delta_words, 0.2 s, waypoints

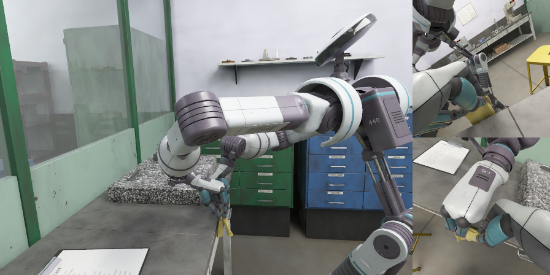R 48 500 1103, 28 92 -27, -93 33 17, 0, tips 22 48 153, 26 69 155, 9 56 78. L 38 499 1036, 30 95 -10, -94 31 17, 0, tips 22 -47 153, 25 -67 154, 9 -56 79. Camera 1401, -1 19 98, 100 4 0

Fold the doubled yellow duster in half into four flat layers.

R right 0 open 1t501514495i502487495m500500500 L right 0 open 1t501490497i501509497m500501501
